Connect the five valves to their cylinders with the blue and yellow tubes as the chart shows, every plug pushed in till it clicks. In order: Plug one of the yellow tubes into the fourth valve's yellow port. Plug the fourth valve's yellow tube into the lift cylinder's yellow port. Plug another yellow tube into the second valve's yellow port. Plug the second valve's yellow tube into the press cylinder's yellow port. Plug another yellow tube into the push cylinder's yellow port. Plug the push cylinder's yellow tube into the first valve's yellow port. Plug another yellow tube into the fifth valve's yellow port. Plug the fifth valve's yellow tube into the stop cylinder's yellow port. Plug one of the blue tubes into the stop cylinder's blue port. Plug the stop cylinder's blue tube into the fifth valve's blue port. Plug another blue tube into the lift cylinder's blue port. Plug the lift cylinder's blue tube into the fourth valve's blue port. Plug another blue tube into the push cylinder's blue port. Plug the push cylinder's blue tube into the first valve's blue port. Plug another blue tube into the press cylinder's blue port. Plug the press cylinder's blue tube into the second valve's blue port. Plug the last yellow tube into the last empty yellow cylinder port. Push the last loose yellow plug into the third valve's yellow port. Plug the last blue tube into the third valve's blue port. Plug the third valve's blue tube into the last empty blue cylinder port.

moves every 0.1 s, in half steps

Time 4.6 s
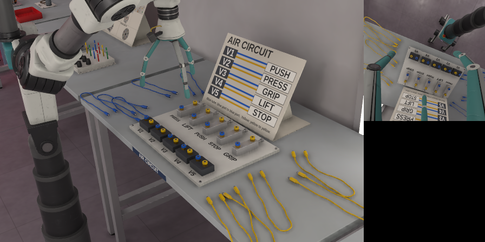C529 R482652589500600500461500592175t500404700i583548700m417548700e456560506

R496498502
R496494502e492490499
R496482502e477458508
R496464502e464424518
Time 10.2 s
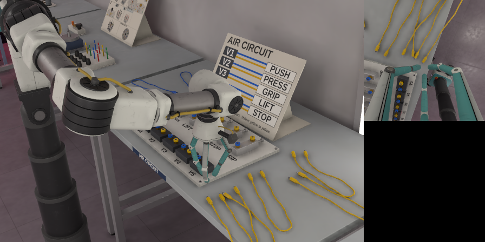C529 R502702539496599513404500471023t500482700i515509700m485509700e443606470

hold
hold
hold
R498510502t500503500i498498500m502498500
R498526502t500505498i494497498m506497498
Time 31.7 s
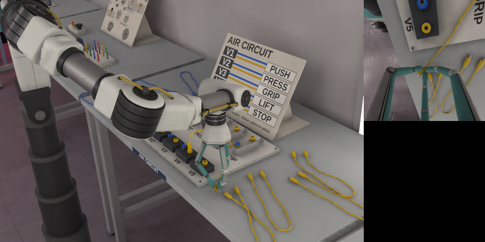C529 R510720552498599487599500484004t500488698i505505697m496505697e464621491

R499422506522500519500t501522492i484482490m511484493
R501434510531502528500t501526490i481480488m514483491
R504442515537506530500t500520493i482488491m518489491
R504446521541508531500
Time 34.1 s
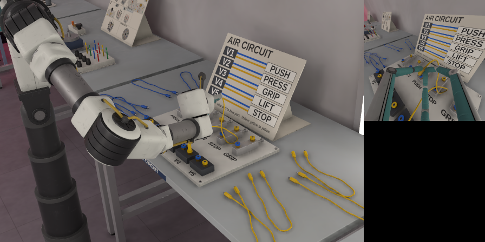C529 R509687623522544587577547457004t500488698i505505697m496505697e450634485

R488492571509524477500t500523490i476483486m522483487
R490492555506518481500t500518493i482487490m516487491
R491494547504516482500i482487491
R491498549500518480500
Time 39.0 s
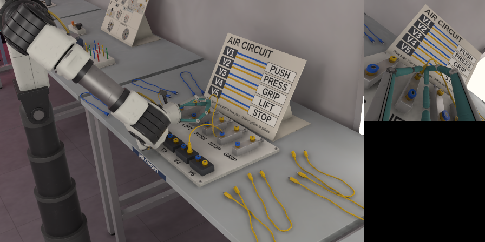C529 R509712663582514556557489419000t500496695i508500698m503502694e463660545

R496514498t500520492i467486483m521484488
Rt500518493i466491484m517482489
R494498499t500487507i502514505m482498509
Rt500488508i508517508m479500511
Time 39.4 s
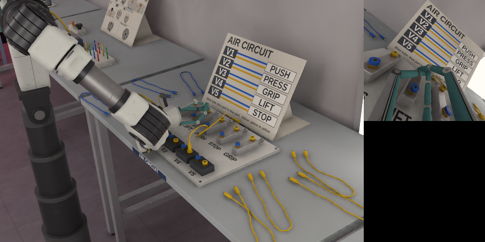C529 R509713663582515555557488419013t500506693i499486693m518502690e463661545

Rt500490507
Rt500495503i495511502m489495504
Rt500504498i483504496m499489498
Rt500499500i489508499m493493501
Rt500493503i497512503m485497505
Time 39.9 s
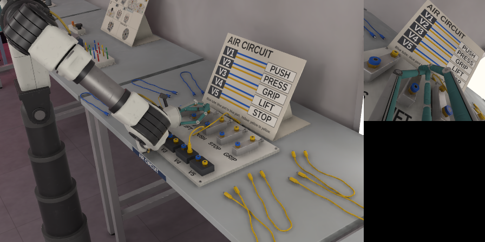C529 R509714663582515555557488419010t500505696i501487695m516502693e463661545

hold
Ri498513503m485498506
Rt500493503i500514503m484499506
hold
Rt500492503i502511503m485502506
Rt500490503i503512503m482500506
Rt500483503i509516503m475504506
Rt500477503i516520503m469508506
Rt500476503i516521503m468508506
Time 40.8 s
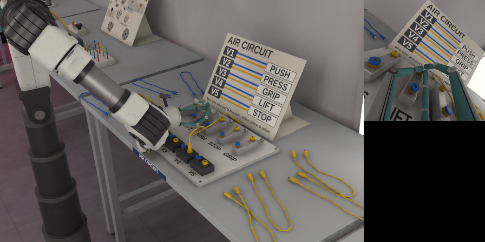C529 R509714663582515555557488419015t500486699i514503699m491508699e463661545

Ri507513501
Rt500495500m494502500
Rt500499500
Rm499500500
R494494499
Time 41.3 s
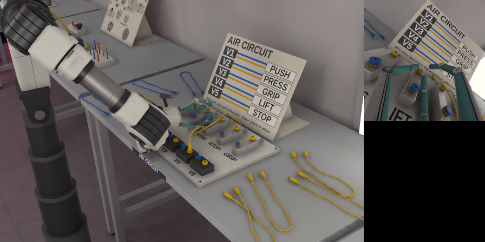C529 R509714663582515555557488419031t500478699i518511700m481511700e463661545

R488490497
R481484492502500500500
R475480489
R475480487502502500500
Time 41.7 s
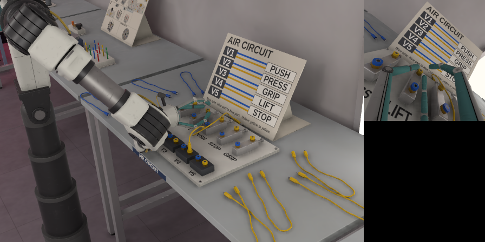C529 R507712662582515555557489419031t500478699i518511700m481511700e463661544

R477482489502502498500
R481486492502502498500
R485488494
hold
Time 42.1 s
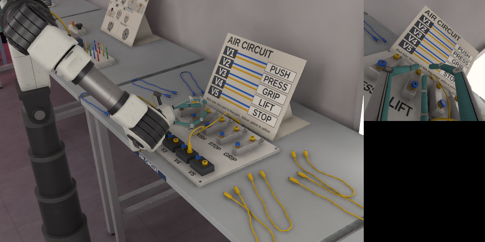C529 R504710660582514555556489418031t500478699i518511700m481511700e462661542

R494494499
hold
hold
Rt500503500i497498500m503498500
Rt500506498i492495497m508495497
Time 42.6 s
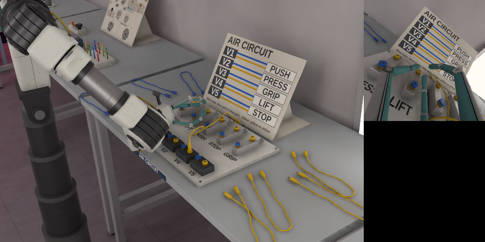C529 R503709660582514555556489418027t500480699i517510700m483510700e462661542

Rt500520493i474485489m526485489
Rt500503499i495497498m505498498
R494496499t500511497i487493495m513493495
R485494492t500491504i511507505m490507505
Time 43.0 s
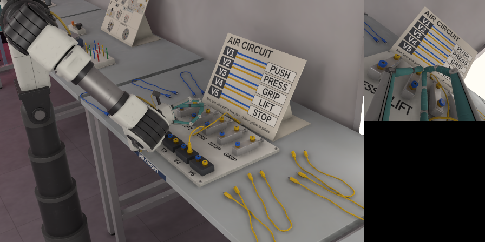C529 R503709660582514555556489418000t500492696i504502695m495502695e462661542

R472488483
R459468473
R453442471
R457408473i501501500
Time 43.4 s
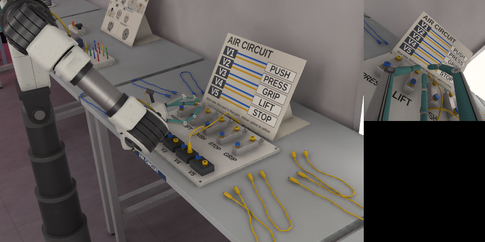C529 R497703656582514555557489418022t500482699i515508700m485508699e462661537

R466386480500502502500m499501500e518472464
R477390485501508506500
R485410492500514514500
R492444501502522522500e517492530
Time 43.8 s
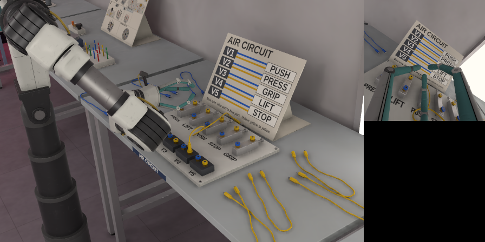C529 R494687653584518551553493416023t500482699i515509699m484509699e464658534

R499468506503528528500e526488555
R503484510502532532500e527488567
R505490511504534535500e511500564
R505492509504536537500
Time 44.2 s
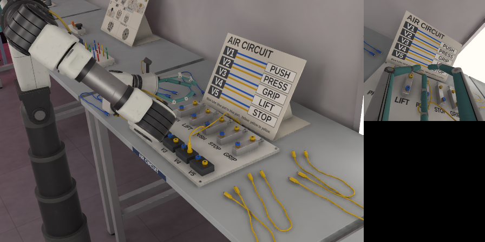C529 R495685653587533537538503408023t500482699i515509699m484509699e467656543

R507492507506536537500
R509492507508534537500
R511492509512534536500
R511492509514534534500
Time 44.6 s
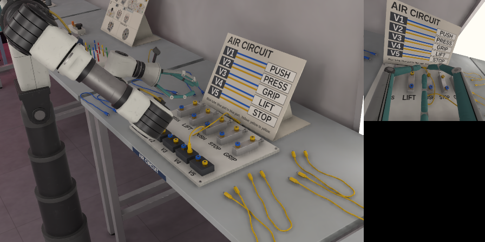C529 R497686653584549522518514403023t500482699i515509699m484509699e465659552

R511492507514534534500
R513492508517534532500
R513492508519534532500
R513494506519534530500
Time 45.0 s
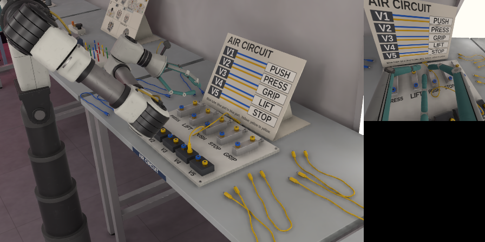C529 R499686654577563512495525403023t500482699i515509699m484509699e462662559

R515494506521534528500
R515492506523534527500
R517494506525536527500
R517494506525536525500
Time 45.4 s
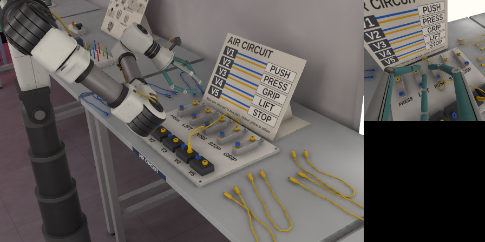C529 R502686654568573507472535410023t500482699i515509699m484509699e459664564

R518496504526536523500
R518496504528536519500
R518496504528536517500
R518496504528538515500
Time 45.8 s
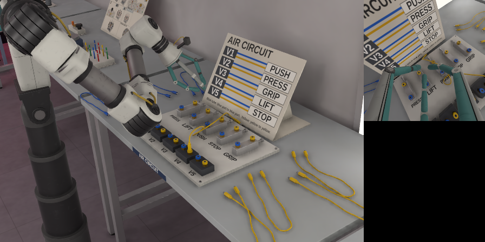C529 R505686654560580506450543425023t500482699i515509699m484509699e456666568

R517496506529538513500
R520498504529540511500e474514521
R517498506529540509500e467518525
R520498504527540507500e461520528
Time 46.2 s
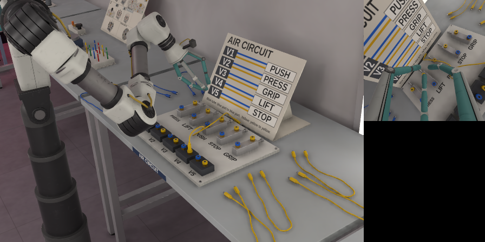C529 R508686655556583507432550446023t500482699i515509699m484509699e452668572

R517498506528540505500
R520500504526542503500
R519500506526544503500
R519500506524544501500
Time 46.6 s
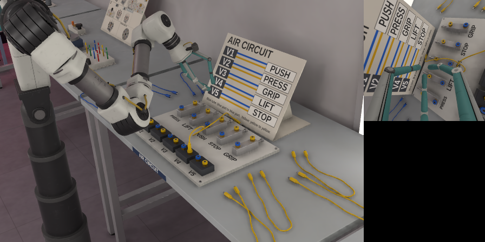C529 R511686656555583506421554471023t500482699i515509699m484509699e447670577

R517500508522544500500
R517500506520546498500
R517502506518546498500
R517502508518548498500
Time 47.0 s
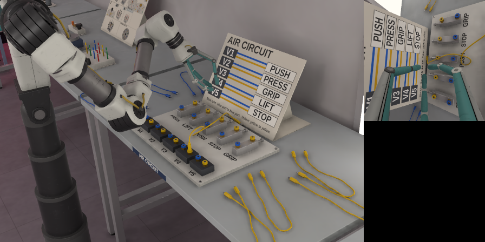C529 R515687656556583501417556499023t500482699i515509699m484509699e444670582

R517502508516548498500
R517502508516548500500
R519502508514548500500
R517502508514548500500
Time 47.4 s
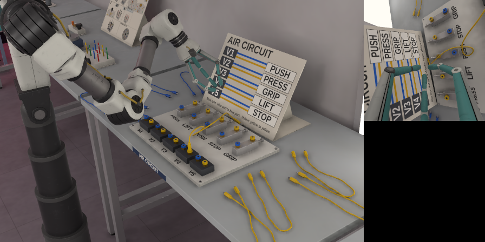C529 R518688657555583493421555526023t500482699i515509699m484509699e442669589

R517502508512548499500
R515504508512548501500
R517502508512548501500
R515504508512548501500
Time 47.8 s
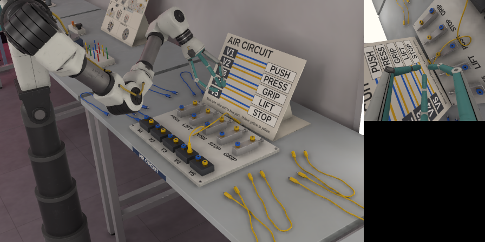C529 R521689657551584484431552551023t500482699i515509699m484509699e441665597

R517504508512548501500
R515504508512548503500
R515504508512548503500
R515504506514548504500
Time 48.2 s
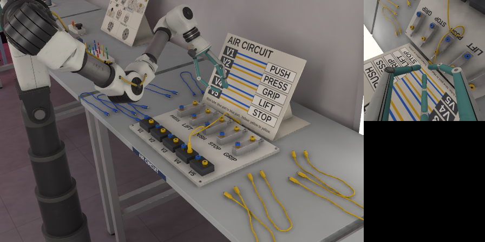C529 R524690658545586477447546571023t500482699i515509699m484509699e442659605

R513504506514548504500
R514504504515548506500
R514504504515548506500
R512506503515548506500
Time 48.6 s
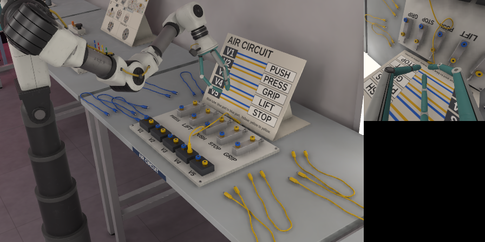C529 R526691658535590473467538586023t500482699i515509699m484509699e444652611

R512506503515546506500
R512506503517546506500e531462511
R510506503520546504500e532468504
R512506501520546504500e528472501
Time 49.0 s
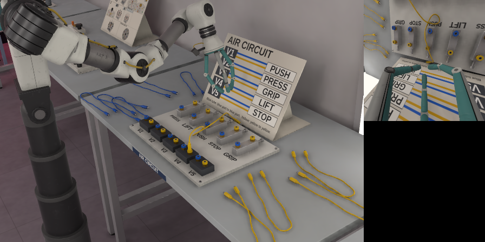C529 R528693659525593474491529595023t500482699i515509699m484509699e447646614

R510508499520546504500e522474502
R510506501522544504500e525480497
R508508499522544502500e521490490
R508508499522544502500
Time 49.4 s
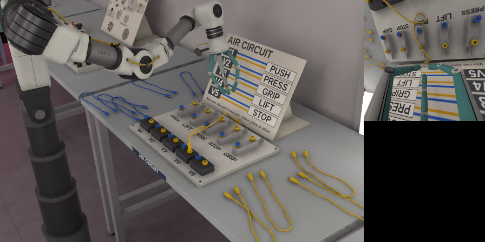C529 R529695659517596480515517597023t500482699i515509699m484509699e451643614

R506508497522542502500
R504506498522536502500e509504487
R502506498520532500500e510512479
R502506498516528500500
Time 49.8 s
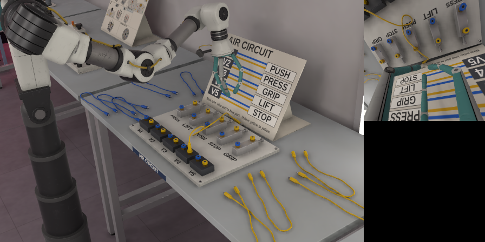C529 R530697659513599489535506594023t500482699i515509699m484509699e452645611

R500504500514522500500
R500502500
hold
hold
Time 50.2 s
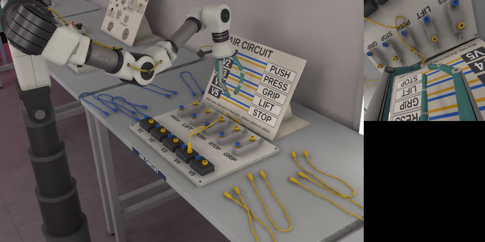C529 R531697659512599493542502591023t500482699i515509699m484509699e452646610

hold
hold
R496498502502504500500
R496500500504506498500
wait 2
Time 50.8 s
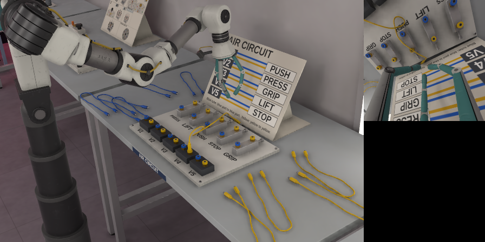C529 R531698659512599494544500590023t500482699i515509699m484509699e452647609

R498496502500502500500
hold
hold
hold
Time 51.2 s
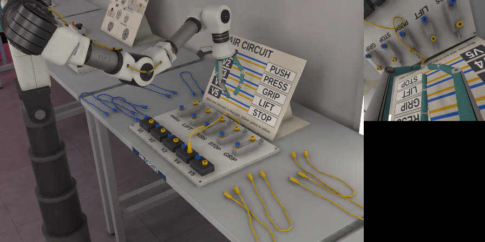C529 R531698660512599494545500589023t500482699i515509699m484509699e452647610

R498510500502500502500t500502499i497499499m503498499
R498526500503500506500t500506498i492495497m508495497
R500546500507498511500t500501500i498499500m502499500
R500558502508498515500t500503499i496497499m504498499
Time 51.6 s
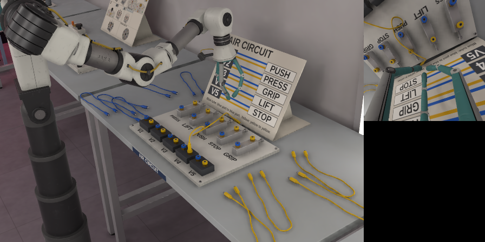C529 R531701660509599495545500590012t500486698i510506698m490506698e452647609

R500566502508498517500t500497502i504502502m496502502
R500568502506498515500t500498501
R498566502
R498558502504500504500
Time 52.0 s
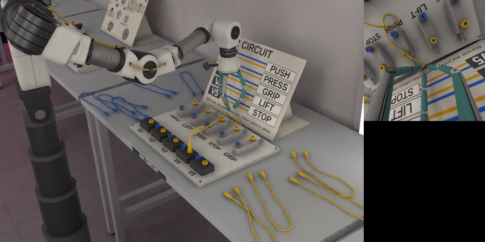C529 R531713660500600499543501590019t500484700i514508700m486508700e455644609

R496548502
R496538500
R498528500
R498520500
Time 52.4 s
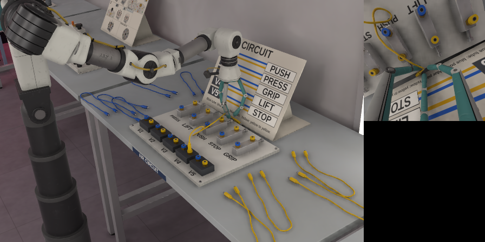C529 R530720660500600500544500590020t500484699i514508700m486508700e455644608

R498510502
hold
hold
R496498500t500503500i497499500m503499500
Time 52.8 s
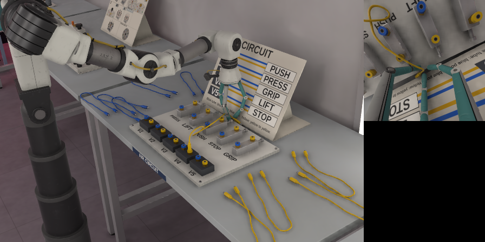C529 R531722660500600500544500590020t500484699i514508700m486508700e455644609

Rt500505500i495498500m505498500
Rt500505500i495497500m505497500
Rt500505500i496497500m504497500
Rt500505500i496497500m504497500
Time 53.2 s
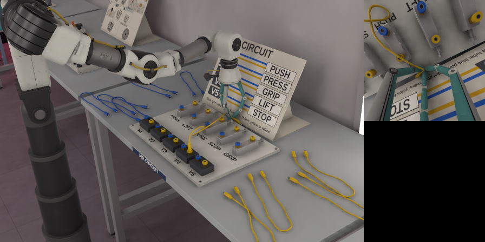C529 R531722660500600500544500590006t500490699i508505700m492505700e455644608

Rt500505500i495497500m505497500
Rt500505500i495497500m505497500
Rt500506500i495497500m506497499
Rt500507500i495497500m507496499
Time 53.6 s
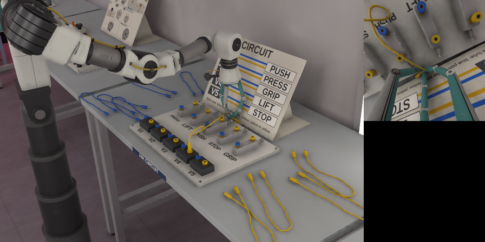C529 R531722660500600500544500590001t500494701i504503701m493505701e455644608

Rt500508499i494496499
Rt500506498i495496498m506496498
Rt500511495i488492494m512492494
Rt500515494i483489492m518489492
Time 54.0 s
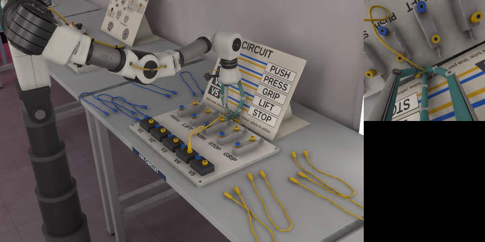C529 R531722660500600500544500590000t500495701i503504701m495505701e455644608

Rt500516493i482488491m519488491
Rt500516494
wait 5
R496498500
hold
hold
Re507500493
